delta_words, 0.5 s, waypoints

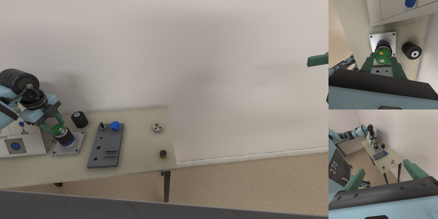R 308 167 249, -86 41 30, 31 -4 95, 110. L -422 475 367, 1 100 -1, 22 1 97, 45. Base. Head 4 46. Camera 601, 0 72 70, 100 0 0

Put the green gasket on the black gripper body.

R right 0 tipaway 0 L down 13 close 10 B500500500
